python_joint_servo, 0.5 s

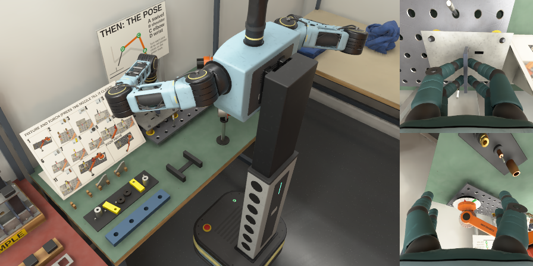R joints 97 144 -110 135 97 -62 -140, 251 -419 1041, 41 29 -87, -58 81 0, 112, tips 19 -66 131, 19 66 131, -19 66 131, -19 -66 131. L joints 72 41 -88 103 74 -83 -28, 450 142 979, 0 0 -100, -1 100 0, 0, tips 19 7 130, 19 -8 131, -19 -8 131, -19 7 130. Torso joints 825. Base. Camera -520 880 1987, 48 -52 -70, -74 -68 -1
right.servo_j([1.691, 2.520, -1.924, 2.359, 1.695, -1.077, -2.445])
right.gripper.move(0.112)
right.move_thumb(0.019, -0.066, 0.131)
right.move_index(0.019, 0.066, 0.131)
right.move_middle(-0.019, 0.066, 0.131)
right.move_ring(-0.019, -0.066, 0.131)
left.servo_j([1.252, 0.722, -1.539, 1.791, 1.300, -1.450, -0.480])
left.gripper.move(0.000)
left.move_thumb(0.019, 0.007, 0.130)
left.move_index(0.019, -0.008, 0.131)
left.move_middle(-0.019, -0.008, 0.131)
left.move_ring(-0.019, 0.007, 0.130)
torso.move(0.825)
base.move(0.000, 0.000, 0.000)

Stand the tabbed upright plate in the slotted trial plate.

left.servo_j([1.230, 0.757, -1.530, 1.798, 1.307, -1.397, -0.540])
left.move_thumb(0.018, -0.014, 0.117)
left.move_index(0.019, 0.027, 0.104)
left.move_middle(-0.019, 0.026, 0.105)
left.move_ring(-0.019, -0.026, 0.106)
